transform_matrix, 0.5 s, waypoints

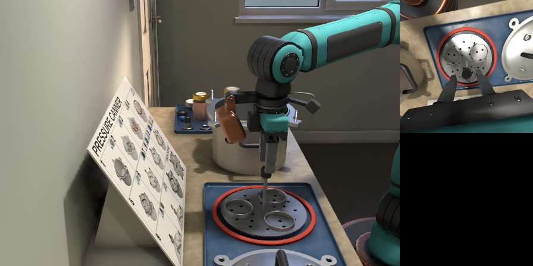R 596 283 999, 0 0 -100, 0 100 0, 44. Camera 820 1115 1439, -9 -91 -40, -100 9 0
matrix: -1.000 -0.001 0.001 0.596 -0.001 1.000 -0.001 0.283 -0.001 -0.001 -1.000 0.999; gripper: 0.044

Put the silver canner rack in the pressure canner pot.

matrix: -1.000 -0.001 0.001 0.596 -0.001 1.000 -0.001 0.283 -0.001 -0.001 -1.000 0.978
